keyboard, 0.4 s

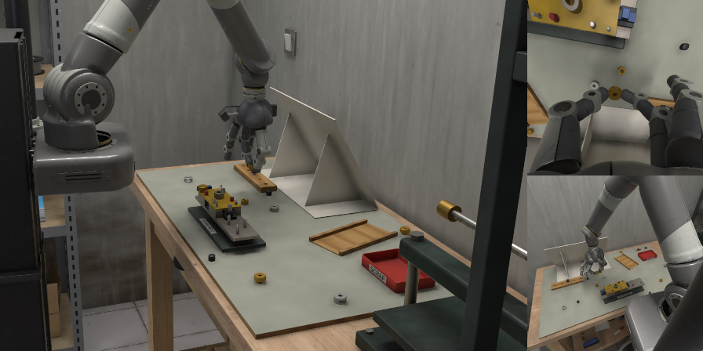R -13 569 1807, 0 100 1, -48 0 88, 20, tips 0 -23 175, 30 95 176, 0 20 177, -30 95 176. Base. Camera 707, 1 32 95, 100 -3 0

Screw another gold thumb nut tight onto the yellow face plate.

> a22 r4 s17 e14 x15
